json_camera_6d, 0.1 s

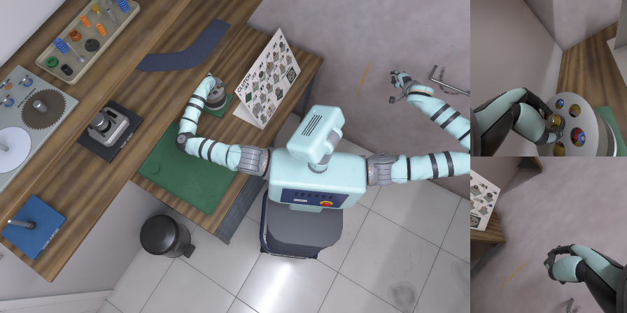R 662 -295 1322, 9 9 99, 1 -100 9, 0, tips 28 65 80, 24 92 102, 4 34 54. L -122 -358 1610, 8 35 93, 19 91 -36, 14, tips 12 -21 104, 13 -59 106, 6 -36 62. Base. Camera 2351, -8 -35 -93
{"right": {"position": [0.662, -0.295, 1.322], "rotation": [-0.996, -0.004, 0.093, 0.013, -0.996, 0.093], "gripper": 0.000, "thumb": [0.028, 0.065, 0.080], "index": [0.024, 0.092, 0.102], "middle": [0.004, 0.034, 0.054]}, "left": {"position": [-0.122, -0.358, 1.610], "rotation": [0.979, -0.206, -0.011, 0.188, 0.913, -0.363], "gripper": 0.014, "thumb": [0.012, -0.021, 0.104], "index": [0.013, -0.059, 0.106], "middle": [0.006, -0.036, 0.062]}, "base": [0.000, 0.000, 0.000]}

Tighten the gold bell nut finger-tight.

{"right": {"position": [0.661, -0.295, 1.322], "rotation": [-0.996, -0.004, 0.093, 0.013, -0.996, 0.093], "gripper": 0.000, "thumb": [0.028, 0.065, 0.079], "index": [0.024, 0.091, 0.102], "middle": [0.004, 0.034, 0.054]}, "left": {"position": [-0.122, -0.359, 1.610], "rotation": [0.813, -0.565, 0.142, 0.577, 0.747, -0.329], "gripper": 0.015, "thumb": [0.012, -0.020, 0.104], "index": [0.013, -0.059, 0.106], "middle": [0.005, -0.036, 0.062]}, "base": [0.000, 0.000, 0.001]}
